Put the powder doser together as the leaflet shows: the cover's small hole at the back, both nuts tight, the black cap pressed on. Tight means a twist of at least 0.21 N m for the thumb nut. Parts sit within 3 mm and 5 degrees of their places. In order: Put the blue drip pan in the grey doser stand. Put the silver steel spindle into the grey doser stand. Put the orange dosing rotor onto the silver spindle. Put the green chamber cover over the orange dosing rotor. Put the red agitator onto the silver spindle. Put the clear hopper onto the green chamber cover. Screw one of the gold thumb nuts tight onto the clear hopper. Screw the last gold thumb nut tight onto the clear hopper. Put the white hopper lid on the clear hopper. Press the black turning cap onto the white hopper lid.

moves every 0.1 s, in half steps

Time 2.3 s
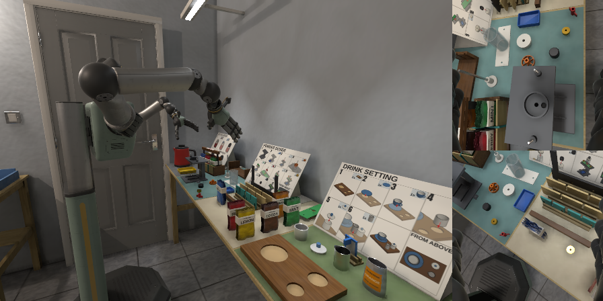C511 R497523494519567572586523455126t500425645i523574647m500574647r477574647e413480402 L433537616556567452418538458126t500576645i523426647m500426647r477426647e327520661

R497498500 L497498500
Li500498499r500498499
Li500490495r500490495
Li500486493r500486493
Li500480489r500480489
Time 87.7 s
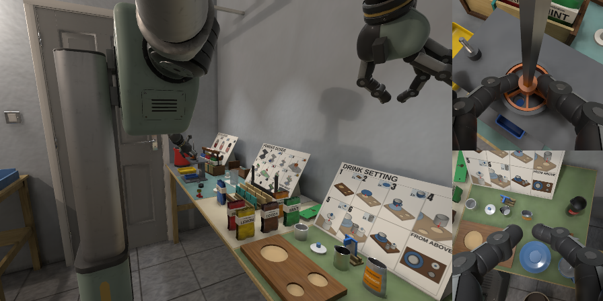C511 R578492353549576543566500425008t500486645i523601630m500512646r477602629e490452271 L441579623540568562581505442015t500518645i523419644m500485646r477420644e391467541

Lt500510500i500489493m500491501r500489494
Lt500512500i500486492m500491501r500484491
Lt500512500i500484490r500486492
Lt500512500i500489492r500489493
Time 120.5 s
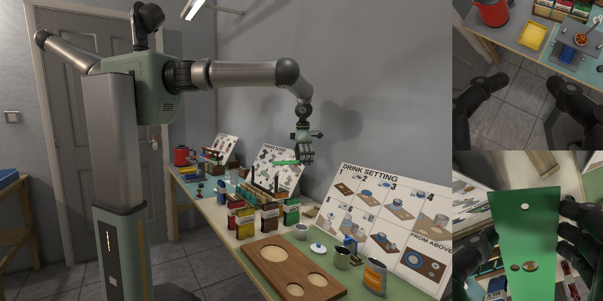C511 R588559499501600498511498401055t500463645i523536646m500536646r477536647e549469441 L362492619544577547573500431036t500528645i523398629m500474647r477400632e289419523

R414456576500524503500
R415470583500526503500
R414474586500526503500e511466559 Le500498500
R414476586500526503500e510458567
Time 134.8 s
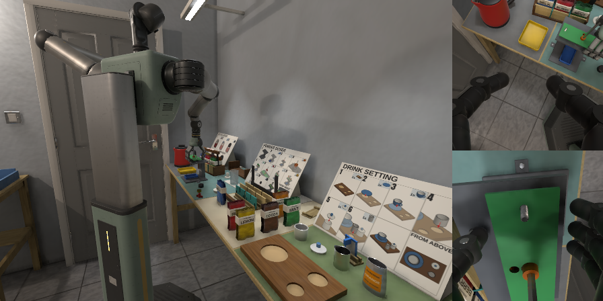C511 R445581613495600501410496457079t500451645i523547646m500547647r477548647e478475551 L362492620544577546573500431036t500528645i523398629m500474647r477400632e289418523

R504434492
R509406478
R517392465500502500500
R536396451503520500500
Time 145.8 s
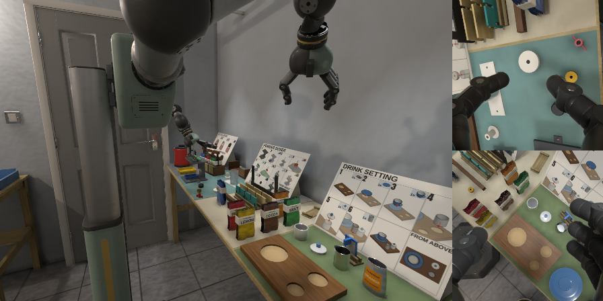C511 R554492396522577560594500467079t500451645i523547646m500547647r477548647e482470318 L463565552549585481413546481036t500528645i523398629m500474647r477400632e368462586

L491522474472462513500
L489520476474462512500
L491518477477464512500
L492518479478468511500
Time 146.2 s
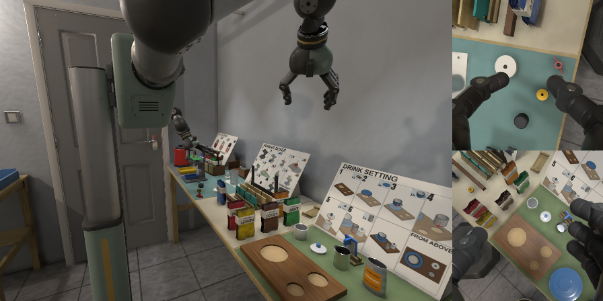C511 R554492396522577560594500467079t500451645i523547646m500547647r477548647e482470318 L461571546546586478421529446036t500528645i523398629m500474647r477400632e369466587

L493516480481470511500
L493514480483472510500
L493512483486476508500
L492510486488478507500
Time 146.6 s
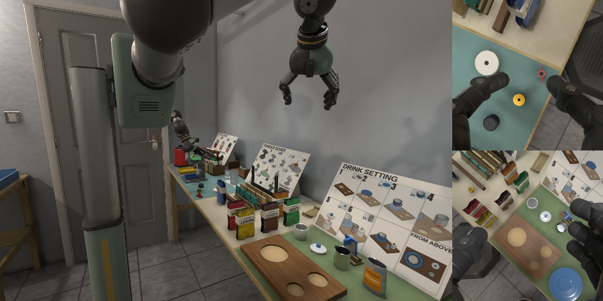C511 R554492396521577560594500467079t500451645i523547646m500547647r477548647e482470318 L460574542545586476432516428036t500528645i523398629m500474647r477400632e371470587

L493508488488482507500
L494506489489486506500
L496506491494488505500
L495504494495490504500
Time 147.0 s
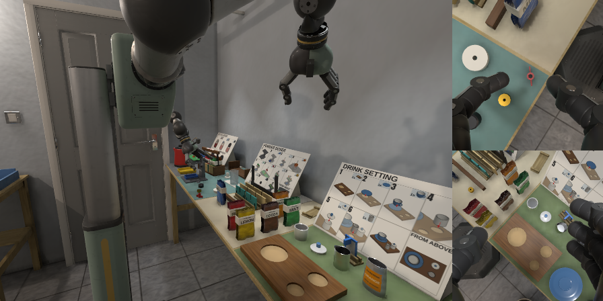C511 R554492396522577560594500467079t500451645i523547646m500547647r477548647e482470318 L460576540544586475440508420036t500528645i523398629m500474647r477400632e371471587

L496502495497494502500
L498500497498496501500
hold
L497500500
hold
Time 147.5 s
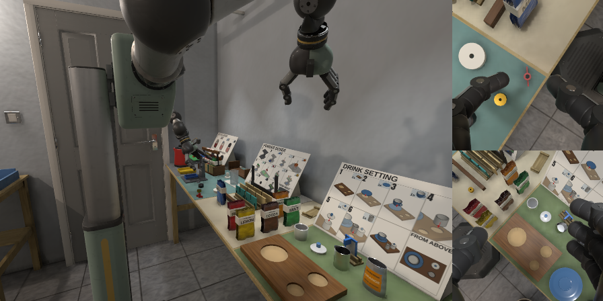C511 R554492396522577560594500467079t500451645i523547646m500547647r477548647e482470318 L459576540544586475442506419036t500528645i523398629m500474647r477400632e372472587

hold
L497530500m500501500r500497497
L497564500t500496499i500501501m500506499r500498498
L497576500t500498500i500500499m500501500r500497497
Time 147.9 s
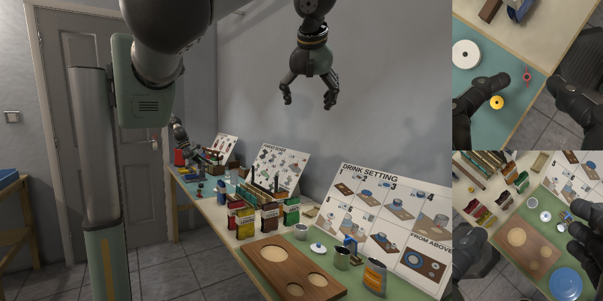C511 R554492396522577560594500467079t500451645i523547646m500547647r477548647e482470317 L459583539544586475442506419034t500527645i523398629m500476646r477400632e373477588

L497574500t500496499i500501500m500505499r500498498
L497574500t500500501i500499499m500498500r500496496
L497568500500500500500t500501500
L497542500i500499500r500496496
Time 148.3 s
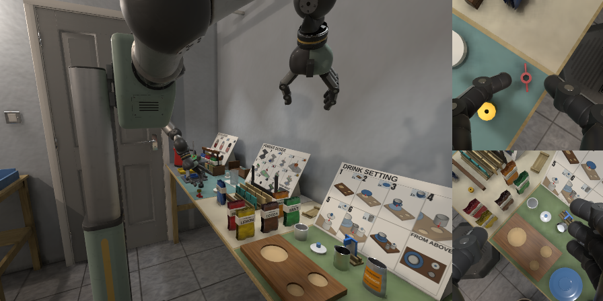C511 R554492396521577560594500467079t500451645i523547646m500547647r477548647e482470318 L459599540544586475442506419031t500526645i523397629m500477646r477401632e376488587

hold
hold
hold
L500512500500492500500
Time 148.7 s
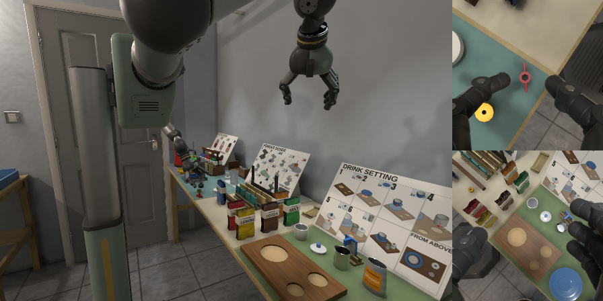C511 R554492396522577560594500467079t500451645i523547646m500547647r477548647e482470317 L459601540544586475442506419033t500526645i523397629m500475646r477401633e377490586

L503526500500484500500
L502536499500480500500
L500542500499480498500
L500540500500486497500e510528493
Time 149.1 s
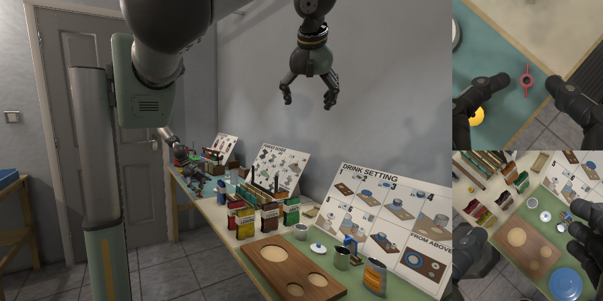C511 R554492396521577560594500467079t500451645i523547646m500547647r477548647e482470317 L460610540547586481454505411033t500526645i523397629m500475646r477401633e377496585

L500532500502494499500
L500526500
L497524500
L497514500
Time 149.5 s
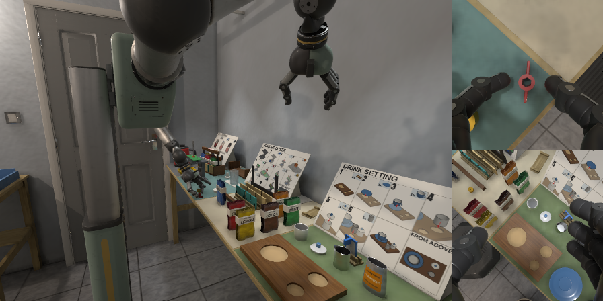C511 R554492396521577560594500467079t500451645i523547646m500547647r477548647e482470317 L460615540547586482455506411033t500526645i523397629m500475646r477401633e379500583

hold
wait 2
L498500501t500497500m500503500
Lt500493500m500506500
L498500501t500490500m500509500
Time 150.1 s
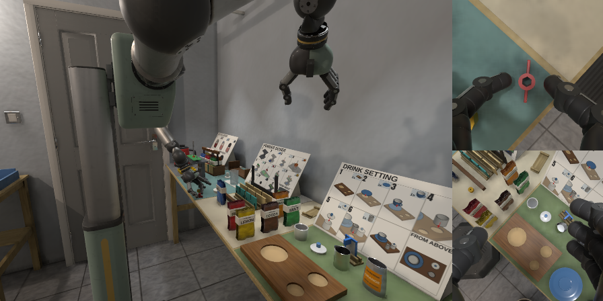C511 R554492396522577560594500467079t500451645i523547646m500547647r477548647e482470317 L460616540547586482455506411029t500524645i523397629m500478646r477401633e379501583

Lt500489500m500511500
Lt500498499m500503499r500496497
Lt500495498i500502502m500508497r500499499
Lt500498500i500500499m500501500r500497497
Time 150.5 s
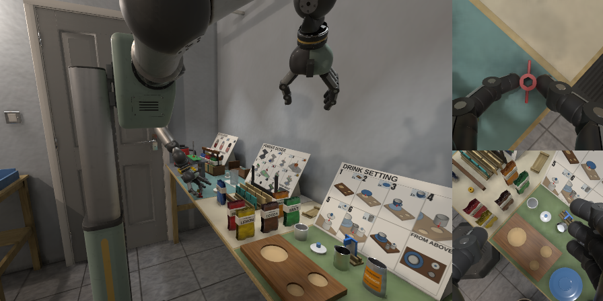C511 R554492396522577560594500467079t500451645i523547646m500547647r477548647e482470317 L460616540548586482455506411013t500517644i523398630m500486645r477400631e379501583

Lt500497501m500502502
Lt500499500i500499499m500501500
Lt500497499i500501500m500507497r500504503
Lt500494497i500503503m500512494r500506505
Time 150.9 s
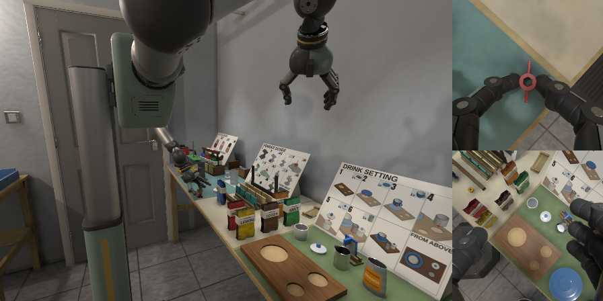C511 R554492396522577560594500467079t500451645i523547646m500547647r477548647e482470317 L460616540547586482455506411011t500516645i523401633m500487646r477399630e379501583

Lt500491496i500506504m500515493r500506505
L497496500t500490495i500505504r500506505
L497482500t500489495i500506504m500516493r500507505
L497462500500498500500t500489496i500507504r500507504
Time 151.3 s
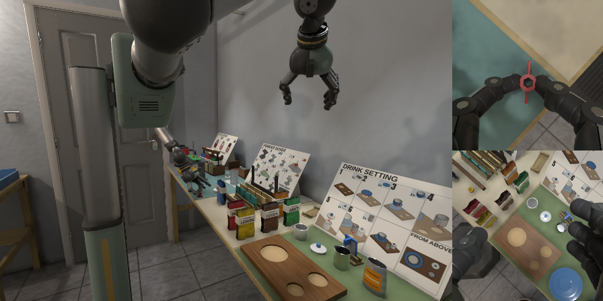C511 R554492396521577560594500467079t500451645i523547646m500547647r477548647e482470317 L460614540547586482455506411009t500514644i523408638m500488645r477407637e379500584

L500434500i500505503m500517493r500507504
L500422500i500505503r500507504
L497446500i500506503r500507504
L498480501r500507504
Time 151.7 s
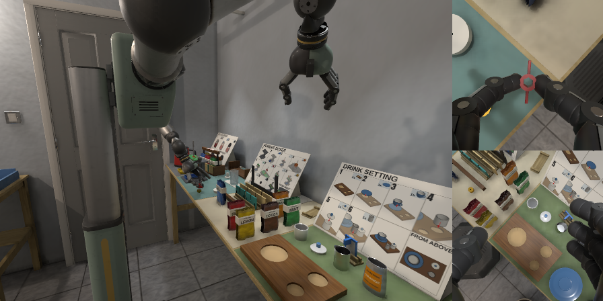C511 R554492396522577560594500467079t500451645i523547646m500547647r477548647e482469317 L460602540548586483456506410008t500514644i523414641m500488645r477414641e376490586

Li500504502r500507503
Li500504502
L497496502
L492480513
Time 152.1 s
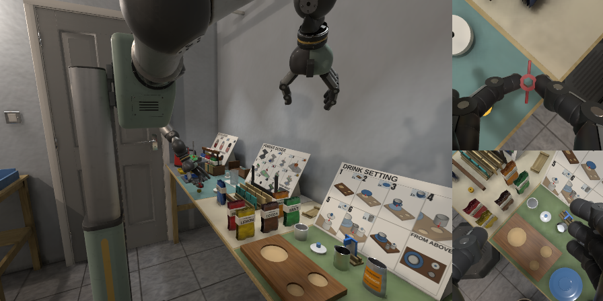C511 R554492396521577560594500467079t500451645i523547646m500547647r477548647e482470317 L460601540548586483456506410008t500514644i523420645m500488645r477422645e376490586

L488458531500498500500
L482436550498494501500
L479418565498492501500
L476410575500492500500
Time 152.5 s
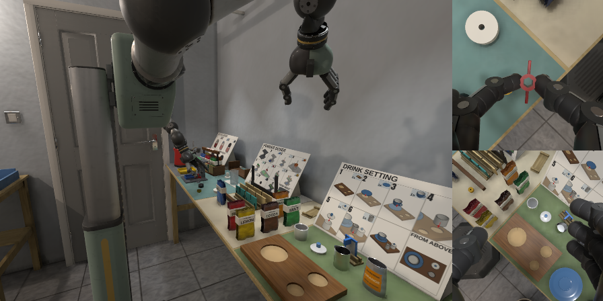C511 R554492396521577560594500467079t500451645i523547646m500547647r477548647e482470317 L457588551548587484460506409008t500514644i523421645m500488645r477422645e371474587

L476410575499492498500
L474410576499492498500
L476410575500494500500
L476414575498494501500e465418463
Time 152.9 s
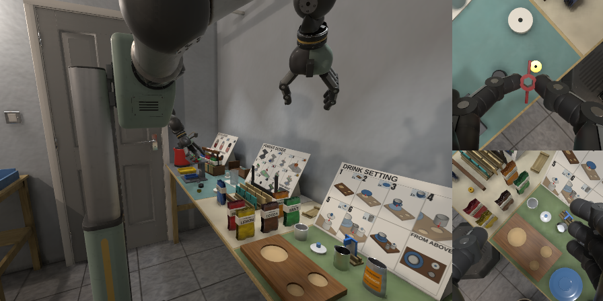C511 R554492396522577560594500467079t500451645i523547646m500547647r477548647e482470317 L452568567549586487465506407008t500514644i523421645m500488645r477422645e364451582

L475412578498492501500
L475414578500492500500
L475416578500492500500
L475420581497492500500
